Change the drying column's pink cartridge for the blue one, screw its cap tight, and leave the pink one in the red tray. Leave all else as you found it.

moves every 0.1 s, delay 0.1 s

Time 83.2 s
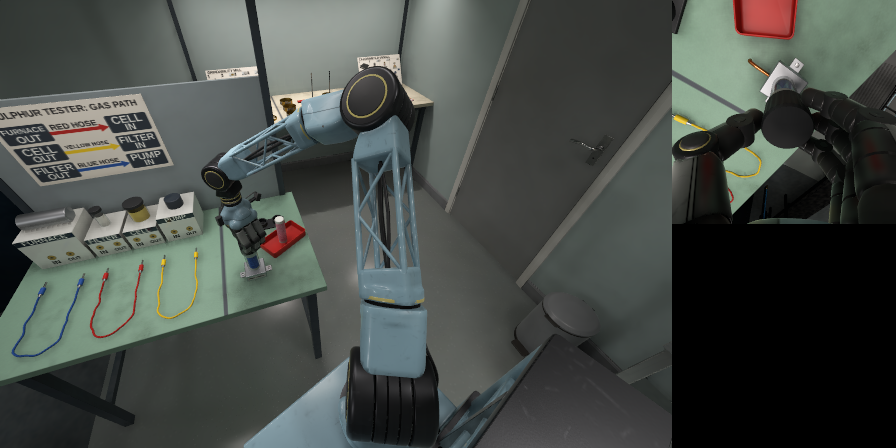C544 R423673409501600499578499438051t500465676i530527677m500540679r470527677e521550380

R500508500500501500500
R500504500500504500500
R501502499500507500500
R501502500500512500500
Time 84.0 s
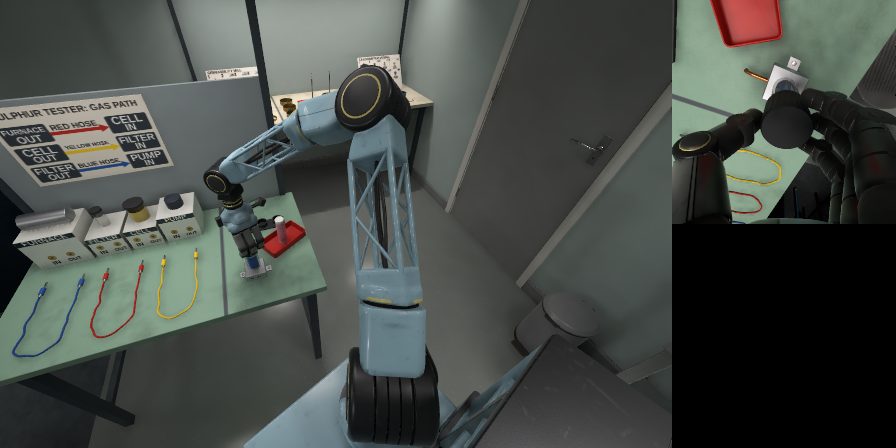C544 R423676409500600499551499414051t500465676i530526676m500539678r470527676e517547377

R500502499500546500500
R500502499500548500500
R499502498500548500500
R499502498500548500500
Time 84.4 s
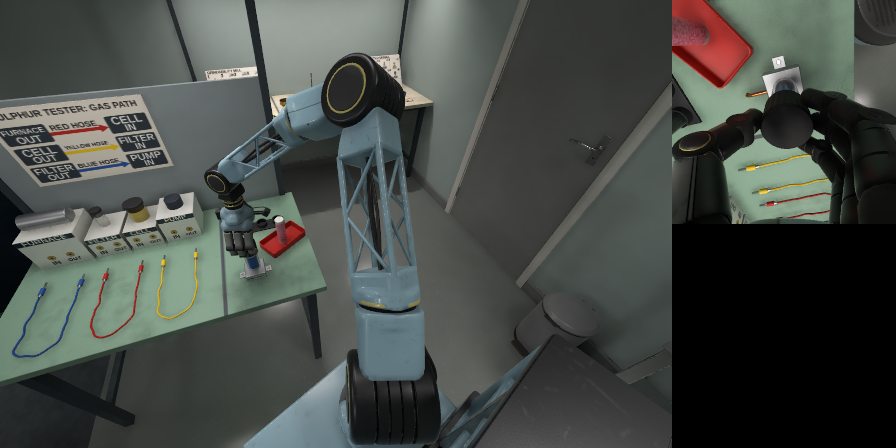C544 R424676409500600499486499401051t500465676i530526676m500539678r470526676e510541370

R498502498500548500500t500514496i500500501
R498502498500548500500e483490486
R498502499500549500500e483491486
R498502499500550500500e481491485
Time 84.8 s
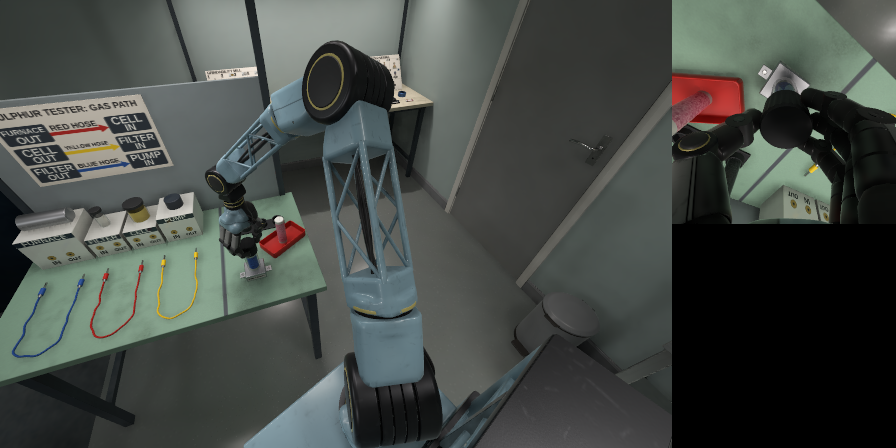C544 R424676409499600499425499434051t500464676i530527677m500539678r470526676e503536363

R497501499500551500500e481491484
R497502500500551500500i500499499r500500501
R497502500500550500500
R498501500500550500500
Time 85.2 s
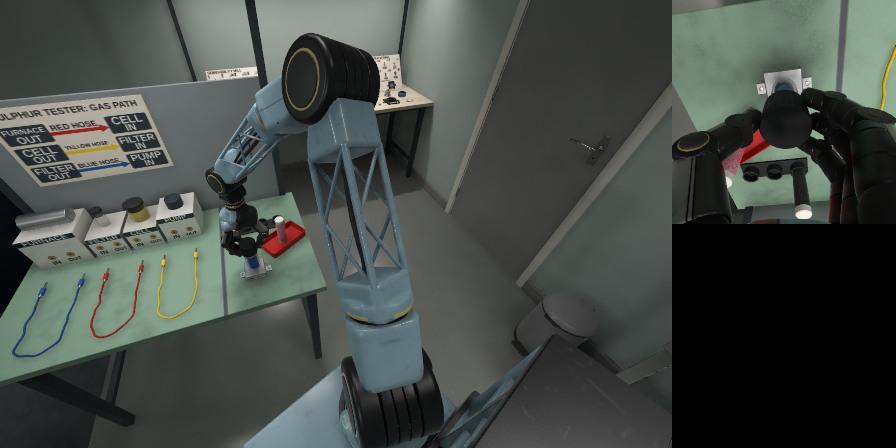C544 R424676409499600500400499503051t500464676i530526677m500538678r470526677e495532357

R498501500500550500500m500486498r500499500
R498501501501550500500
R498501501501550500500
R498501501500550500500
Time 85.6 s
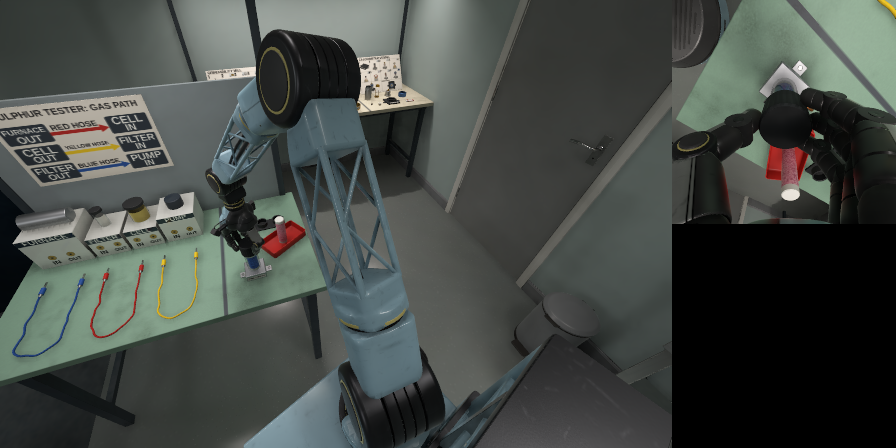C544 R424676409499600501428499570051t500463676i530526676m500538678r470526677e488529350

R498502502500551500500
R498502502500551500500e483500490
R499502502500550500500e484500490
R499502502500550500500e483501489
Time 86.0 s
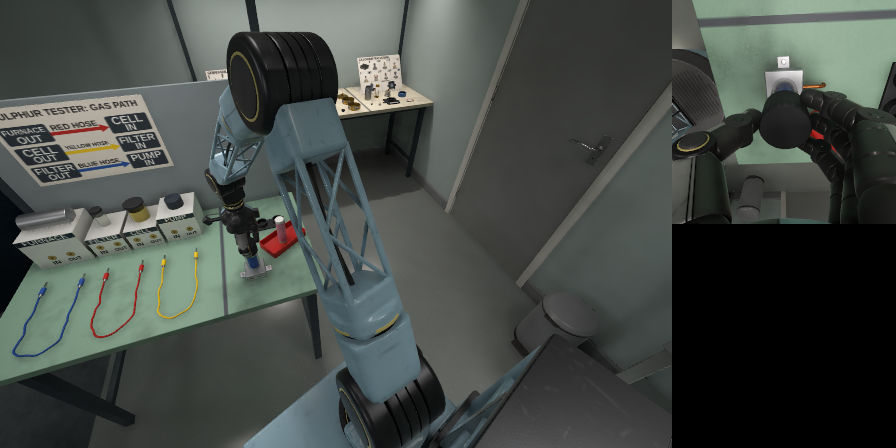C544 R424676408500600500495500600051t500463676i530526676m500538678r470526677e481528345

R499502502500550500500e483501489
R500502502500550500500e483501489
R500502501500551500500e482501489
R500502501500551500500e482502489
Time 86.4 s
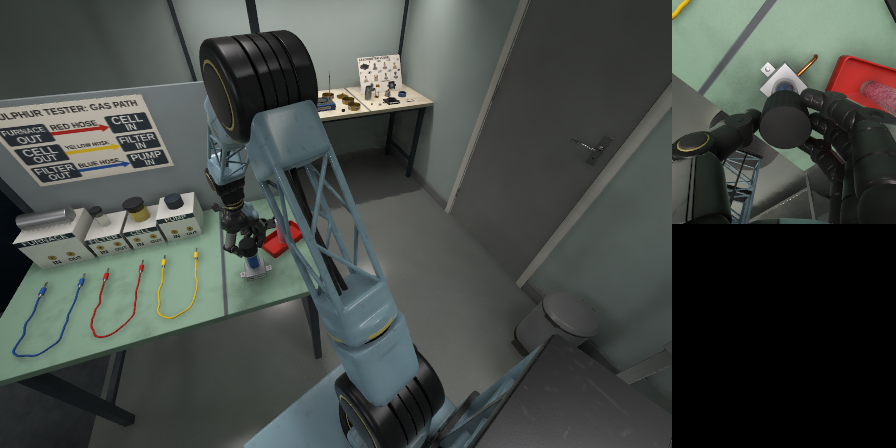C544 R424676408500600500563500577051t500463676i530526676m500538678r470526677e474528339

R501502501500550500500e483503489
R501501501500550500500
R501501501500550500500
R502501501500550500500
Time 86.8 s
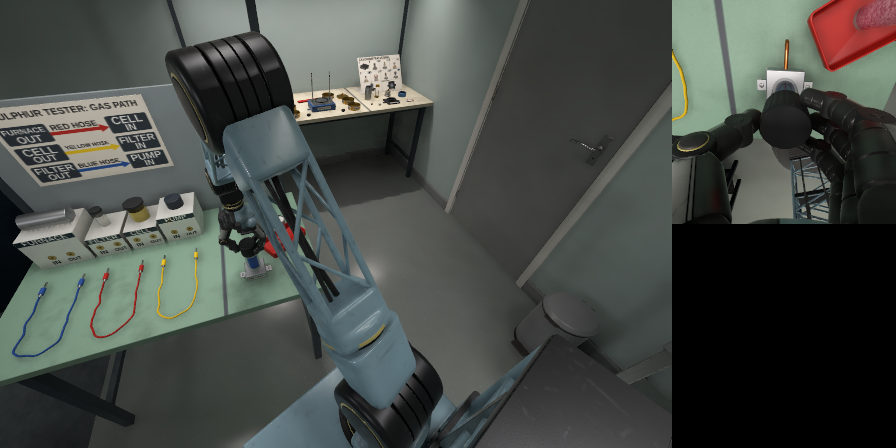C544 R424676408500600500599500514051t500464676i530526676m500538678r470526677e467529334

R502501501500551500500
R502501500500551500500
R502501500500547500500
R502501500500539500500
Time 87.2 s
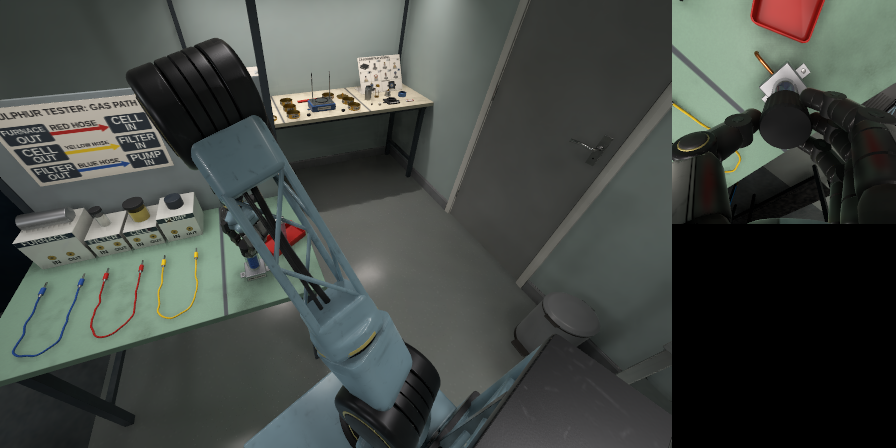C544 R424676408500600500582500443051t500463676i530526676m500538678r470526677e459531328

R502501499500528500500
R502501499500514500500
hold
R502501499500501500500
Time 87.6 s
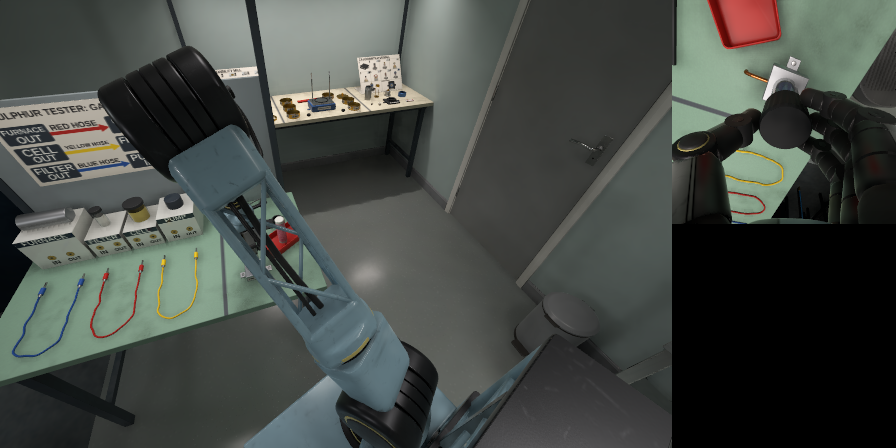C544 R424676409500600500559500419051t500463676i530526676m500538678r470526677e456532327

hold
hold
R502501499500499500500t500510498m500491498
R502501499500497500500t500502500m500498500
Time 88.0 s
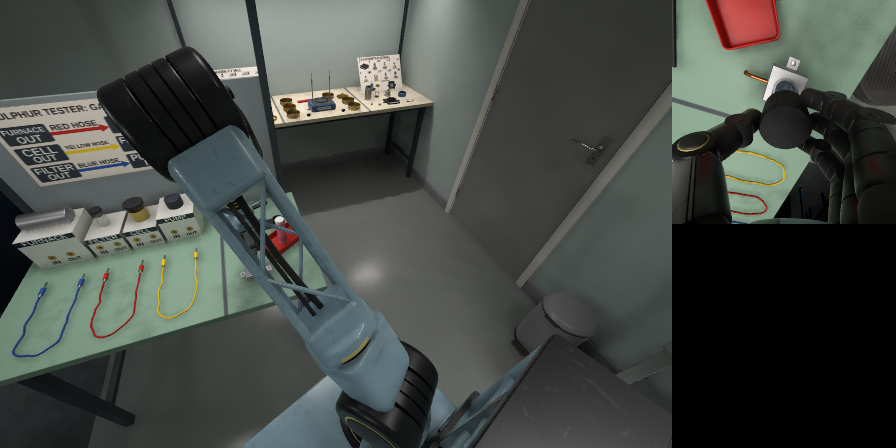C544 R424676409500600500559500419051t500463676i530526676m500538678r470526677e456532327

R502502499500496500500t500499500i500501500m500501500r500501500
R502502499500495500500
R501501499500490500500t500500499i500502500m500501500r500502500
R501500499500484500500t500500499i500502500m500501500r500502500
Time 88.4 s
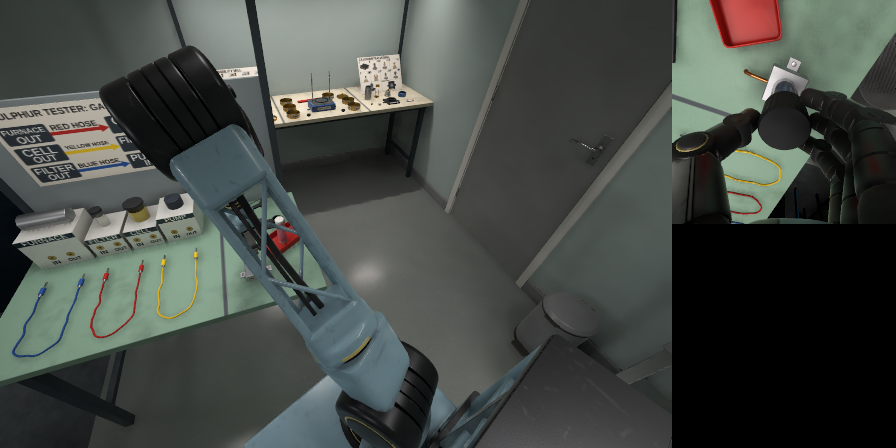C544 R424676409500600500564500423055t500461676i530527676m500539679r470526677e457532327

R500500499500475500500t500497500i500504500m500504500r500504500e512497509
R500500500500465500500t500494500i500511501m500507500r500511501
R500500500500457500500t500492500i500514501m500507500r500514501
R499500500500452500500t500494500m500504499r500512500
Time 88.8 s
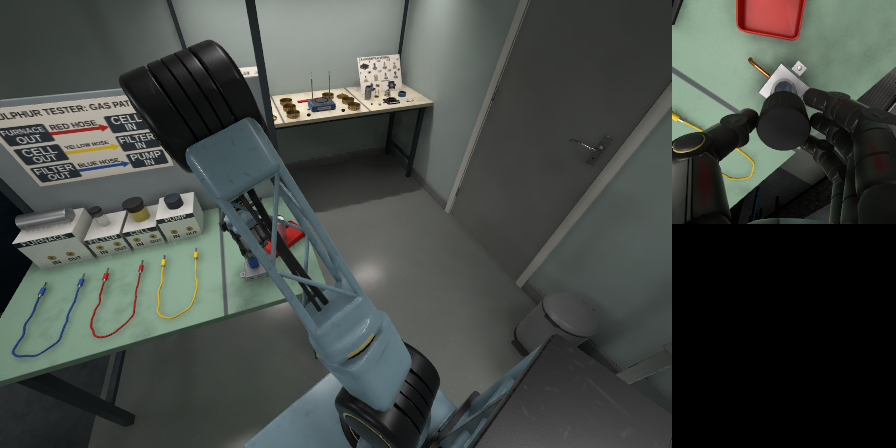C544 R424676408500600500590500457064t500457676i530534677m500544679r470534678e463530331

R499500500500451500500t500498500i500507501m500500499r500507500
R500500500499450500500t500501500m500498500
R500499499499450500500m500498500
R500499500500451501500m500498500
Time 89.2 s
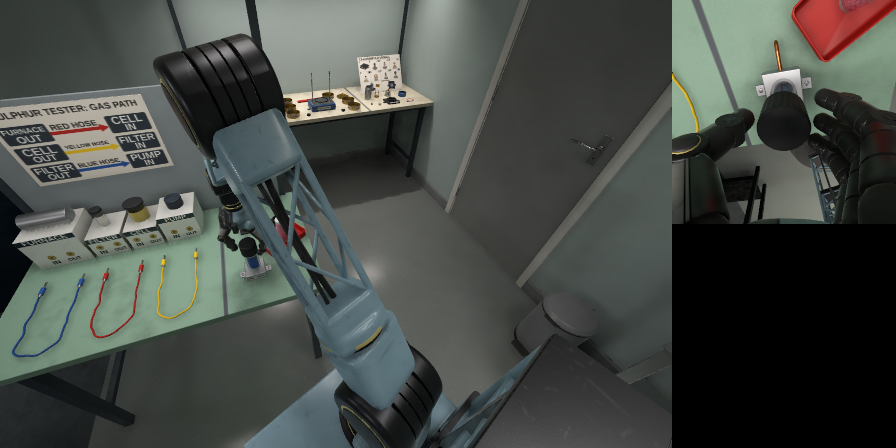C544 R424677408501600500595500530068t500453676i530543678m500545678r470543678e469529337

R500499500500451501500
R501499500500450500500
R501500500500450500500e519499514
R500500500500451500500e519500515
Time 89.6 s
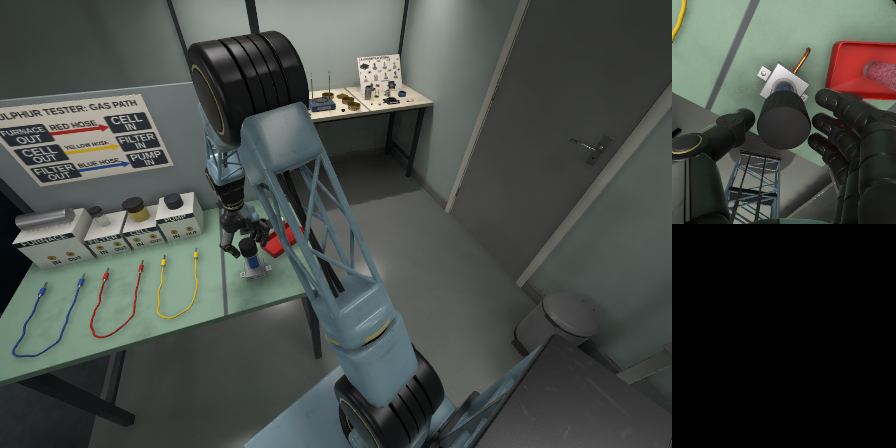C544 R424676408500600500550500587067t500454676i530543678m500544678r470543678e477528342

R501500500499451500500
R500500500499451500500
R500500500500451500500
R501499500500451501500
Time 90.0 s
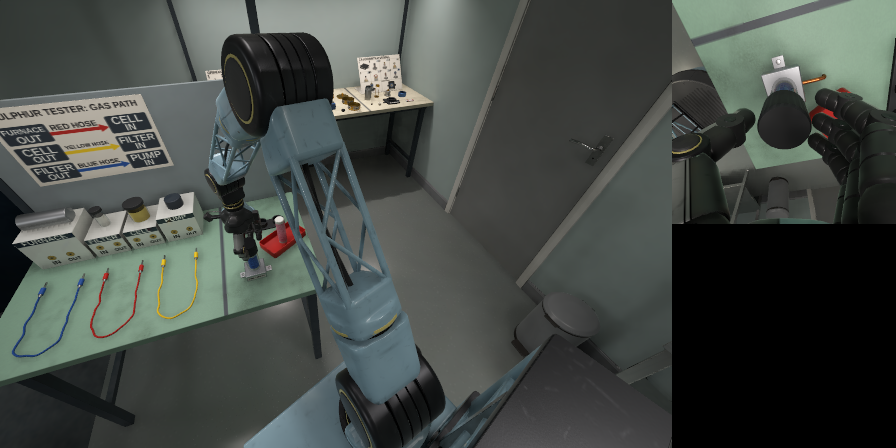C544 R424676409500600500478500598067t500454676i530543678m500544678r470543678e484529347

R501499500499450500500
R501500500500450500500
R500501500500451500500
R500500500500451500500
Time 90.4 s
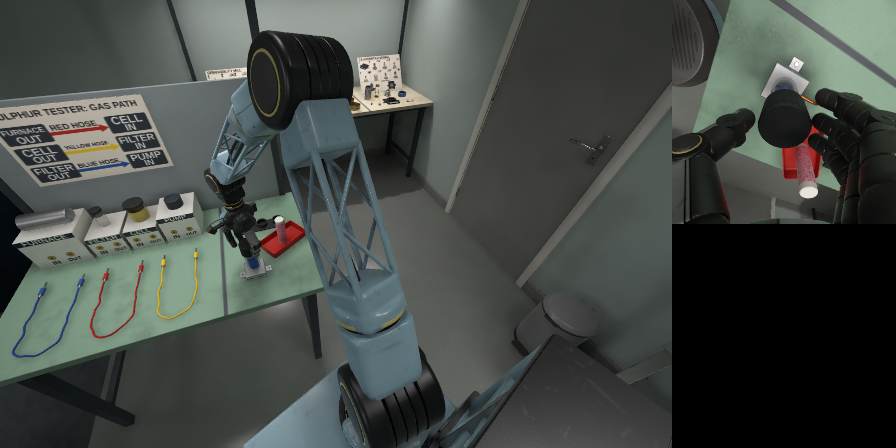C544 R424676408500600501417500557067t500454676i530543678m500544678r470543678e491530353

R500499500499451500500e520506517
R500499500499450500500
R500499501500450500500
R500500500500451500500
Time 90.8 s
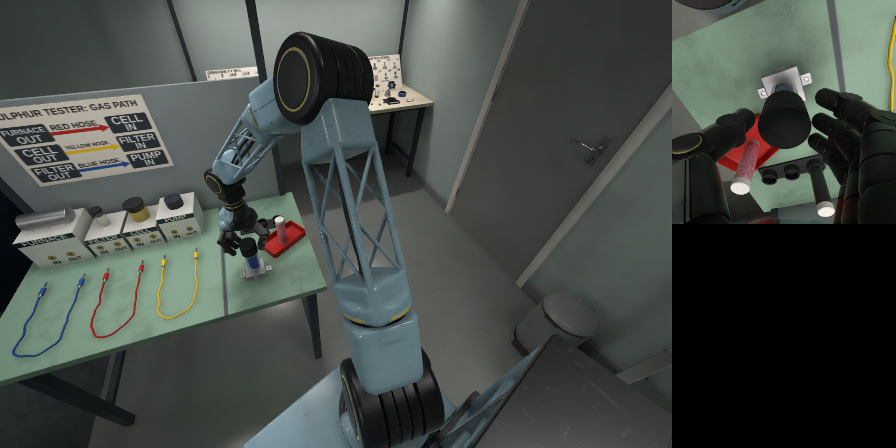C544 R424676409500600500401500485067t500454676i530543678m500544678r470543678e498533359

R500500500500451500500
R501500500500451500500
R500500500500452500500
R499500500500453500500e520513517
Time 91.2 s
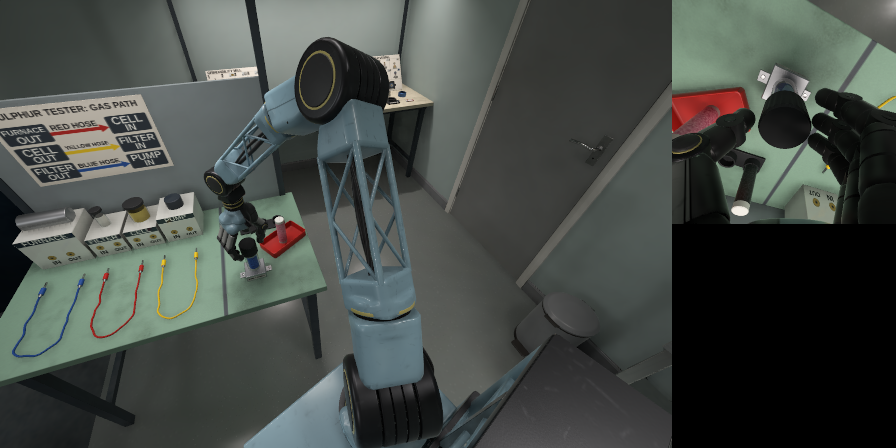C544 R424676408500600500437500423067t500454676i530543678m500544678r470543678e506537365

R500501500499453500500e520515518
R500501501499453500500e518514517
R499500500500453500500e517514516
R499500499500453501500
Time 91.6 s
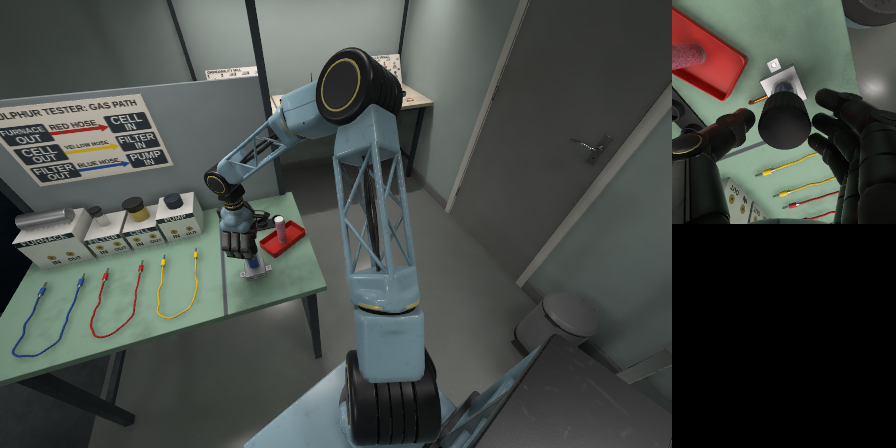C544 R424676408500600500502500400067t500454676i530543678m500544678r470543678e514543373

R500500500500453501500
R501500500500455500500
R500500500500462500500
R500500500500472500500
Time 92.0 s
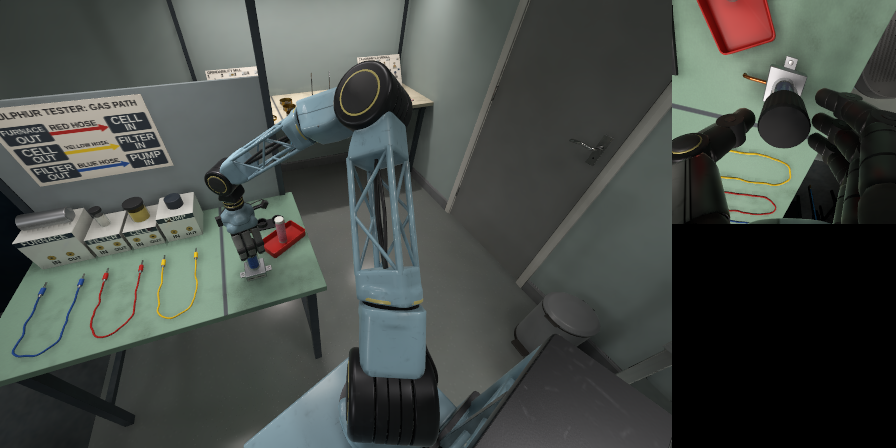C544 R424676408500600500565500424067t500454676i530543678m500544678r470543678e520549379

R500500500500486500500
R500500500500496500500
hold
hold
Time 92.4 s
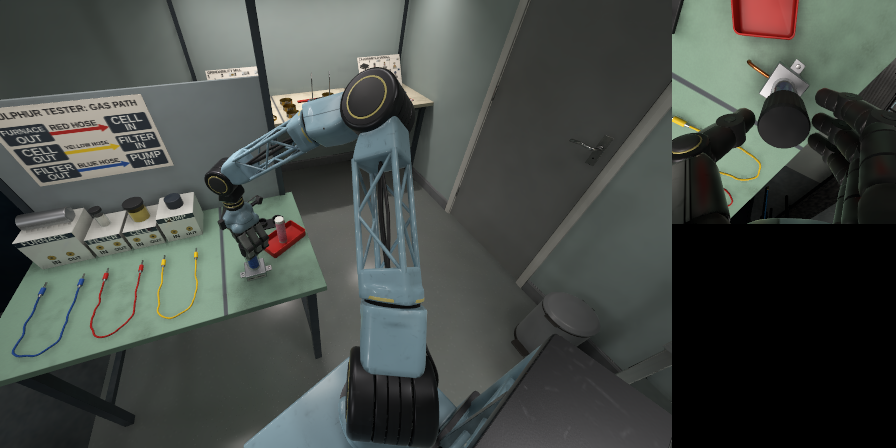C544 R424676408500600500578500438067t500454676i530543678m500544678r470543678e521550380

R501500499500502500500t500502500i500498500m500498500r500498500
R501500499500503500500t500505500i500494500m500495500r500495500
R500500500500504500500t500509500i500491500m500491500r500491500
R500500500500505500500t500511500i500489500m500489500r500489500
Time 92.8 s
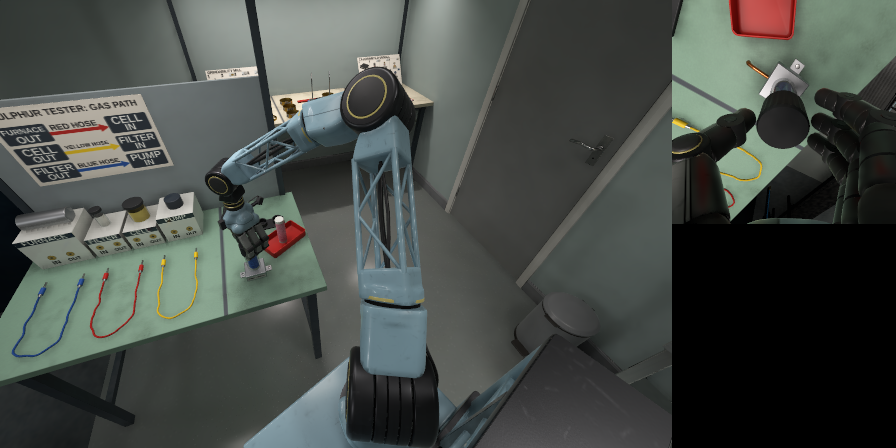C544 R424676408500600500576500435061t500456676i530540678m500541678r470540678e521550379

R500500500500509500500t500506500i500495500m500495500r500495500
R500499500500515500500t500499500i500496500m500501500r500495500
R500500500500526500500t500506498i500499499m500497499r500499499e493492494
R500500499500535500500t500511498i500496499m500493499r500497499
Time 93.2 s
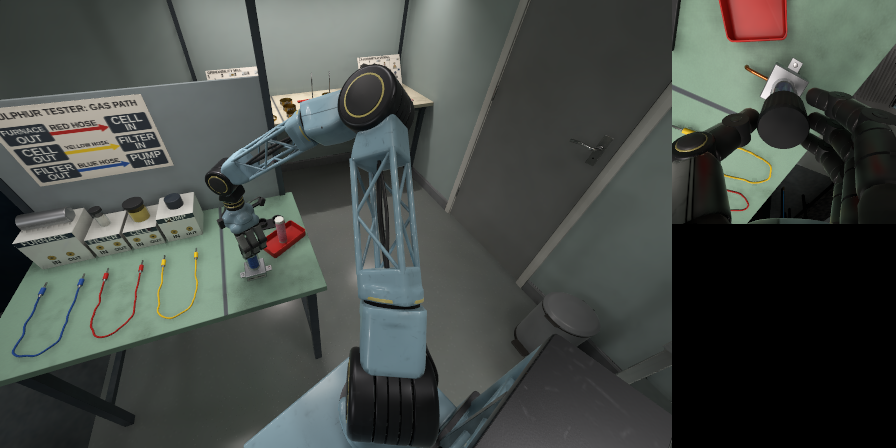C544 R424676408500600500563500423055t500460676i530532678m500538678r470532678e519548377

R500500499500542500500t500516496i500494498m500491498r500495498
R500500499500546500500m500491498r500496499
R500499499500547500500i500496499m500489498r500496499
R500499498500547500500t500514497m500488498r500497500
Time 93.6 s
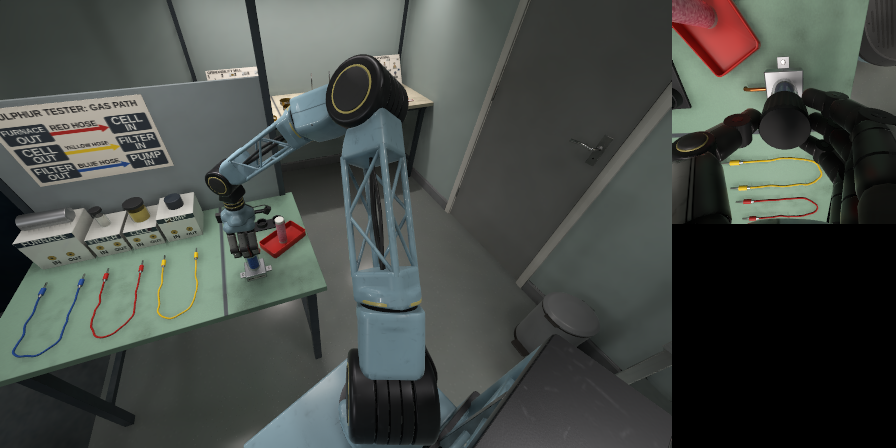C544 R424676409500600500505500400052t500463675i530527676m500538678r470528676e512541371

R499500498500548500500i500498500
R499499499500548500500m500487498e484489485
R499500499500548500500e484491486
R499500499500548500500
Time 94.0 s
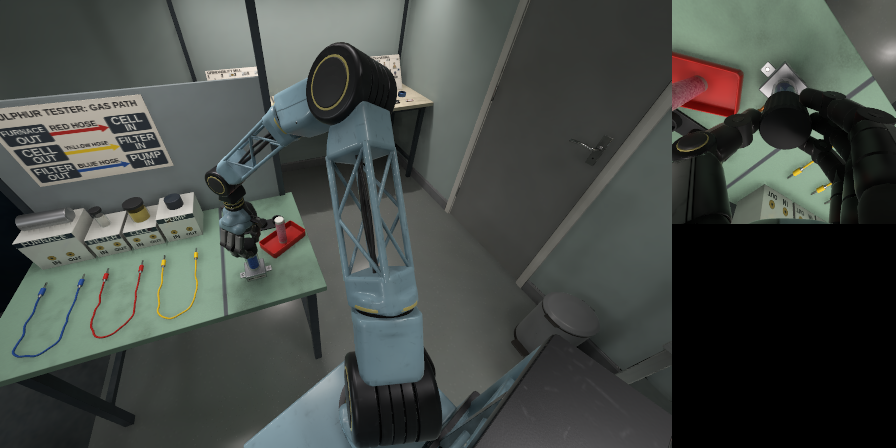C544 R424676409500600500438500422051t500464675i530525676m500538678r470526677e505536365

R499500499500549500500
R499500500500550500500
R499500500500550499500
R499500500500550499500
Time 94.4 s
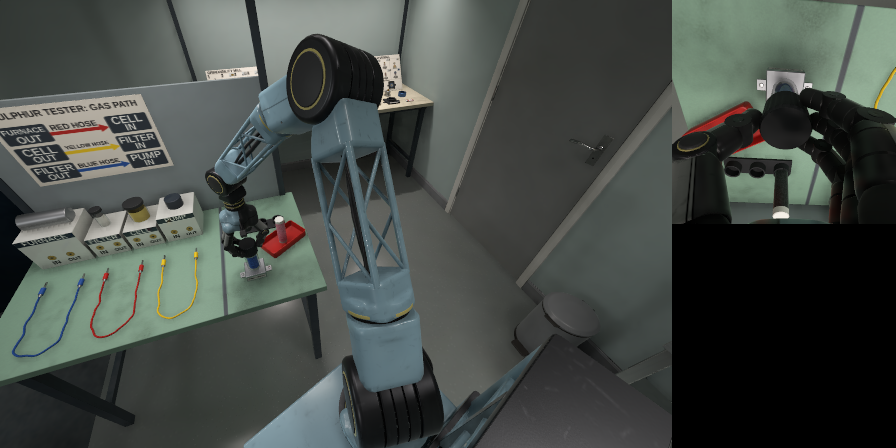C544 R424676409500600500401500484051t500464675i530525676m500539678r470526677e497532358

R499500501500550500500
R499500501500550500500
R499500501500549500500e484496487
R499500501501549499500e485496488
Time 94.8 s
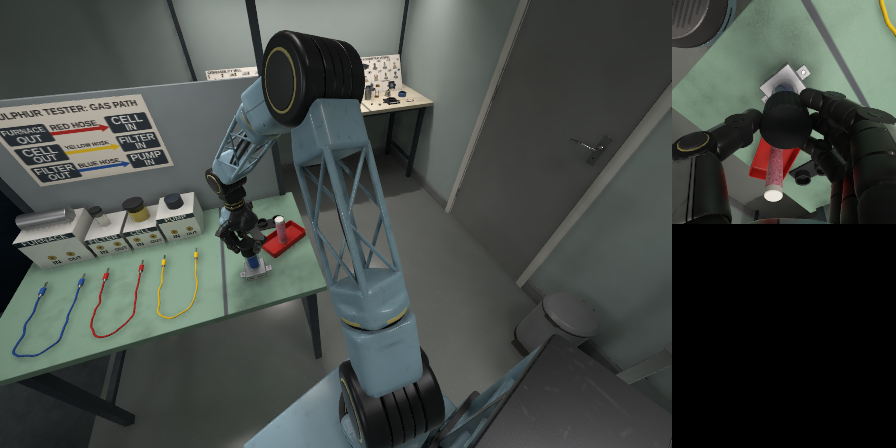C544 R424676408500600499417500555051t500464675i530525676m500538678r470526677e490530352

R500500501500550499500e484497488
R500500501500550500500
R501500502500550500500
R501500502500550499500
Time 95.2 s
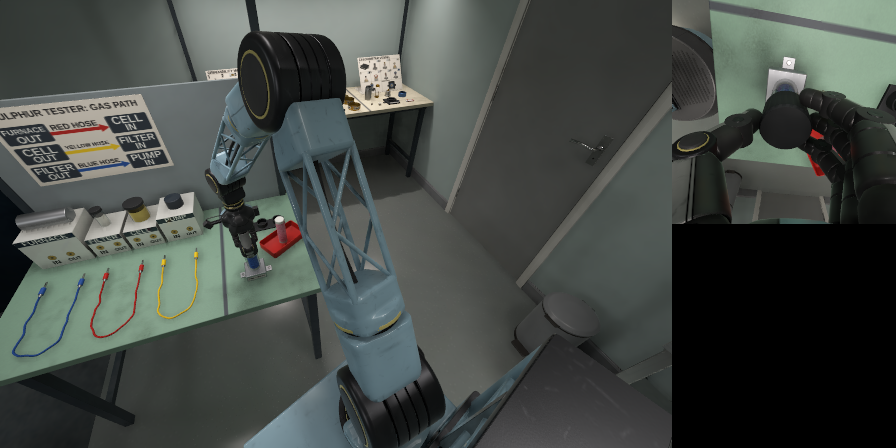C544 R424676408499600500476500597051t500464675i530525676m500538678r470526677e483529346

R501500502500550499500
R501500502500550500500
R502500501500550500500
R502500501500550499500
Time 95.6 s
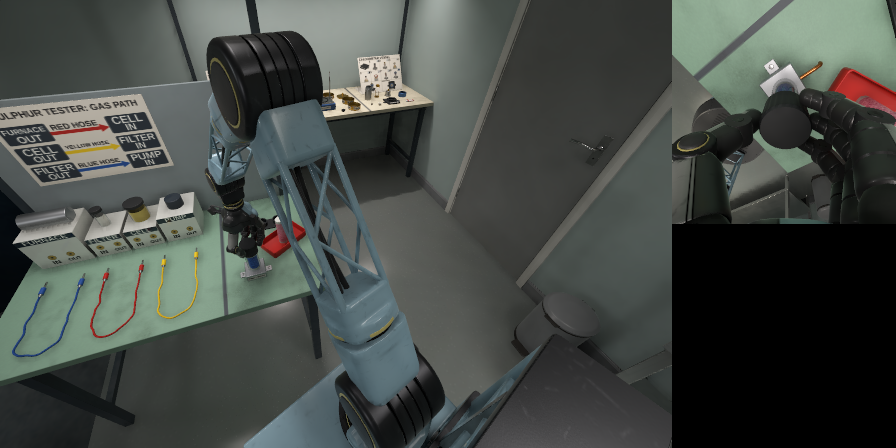C544 R424676408499600500548501587051t500463676i530525676m500538678r470526677e476528341

R502500501500550499500
R502501501500550500500e486501490
R502501500500549500500e486501490
R502501500500549500500e484502488
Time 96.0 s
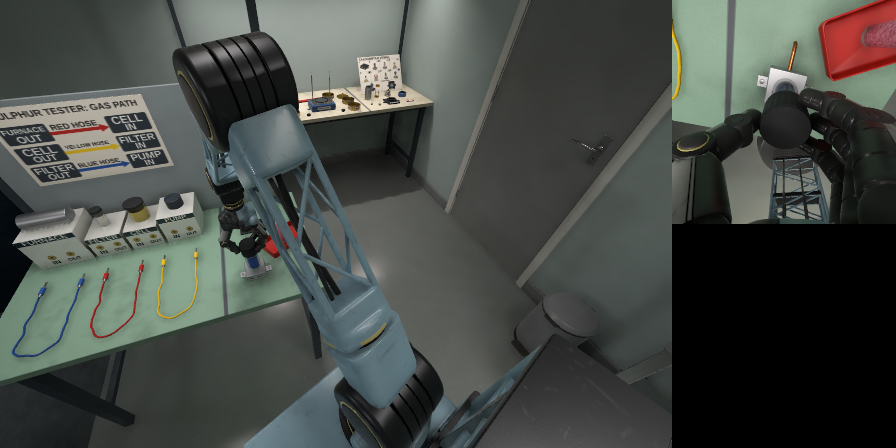C544 R424676408499600500595501531051t500463676i530525676m500538678r470526677e469529336

R502501500500550499500e483503487
R502501499500550499500
R502501499500550500500
R502501499500547500500
